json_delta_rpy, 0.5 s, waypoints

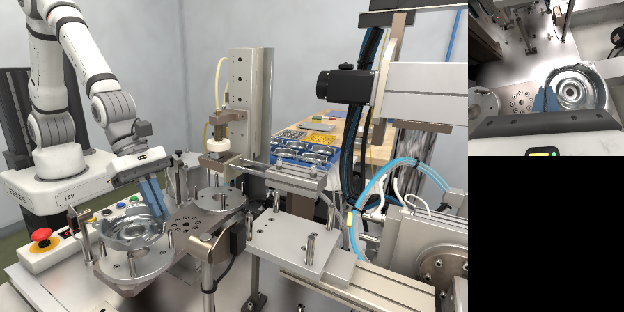R 654 -79 1030, 55 -7 -83, -12 -99 0, 4. Camera 1045 -386 1316, -53 78 -34, 83 56 0

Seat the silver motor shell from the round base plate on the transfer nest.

{"arm": {"position": {"x": 5.8, "y": 2.1, "z": 80.9}, "rotation": {"roll": -0.2, "pitch": -0.1, "yaw": 0.0}, "grip": 0.00}}
